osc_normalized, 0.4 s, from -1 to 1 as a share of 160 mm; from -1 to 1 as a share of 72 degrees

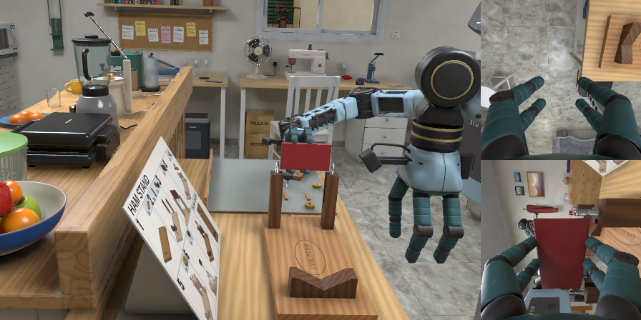R 489 -68 225, -1 100 -2, 2 -1 -100, 63, tips 19 -39 131, 19 41 131, -19 40 131, -19 -39 131. L 401 468 281, 0 0 -100, 2 -100 0, 46, tips 19 31 131, 19 -31 131, -19 -31 131, -19 31 131. Base. Camera 646 1018 573, -1 -95 -32, -100 0 3

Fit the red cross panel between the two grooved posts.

[-0.003, -0.002, -0.062, 0.000, 0.000, 0.000, 0.14, 0.000, 0.000, 0.000, 0.000, 0.000, 0.000, 0.000, 0.000, 0.000, 0.000, 0.000, 0.000, 0.000, 0.000, 0.000, 0.000, 0.000, 0.000, 0.18, 0.000, 0.000, 0.000, 0.000, 0.000, 0.000, 0.000, 0.000, 0.000, 0.000, 0.000, 0.000, 0.000, 0.000, 0.000]
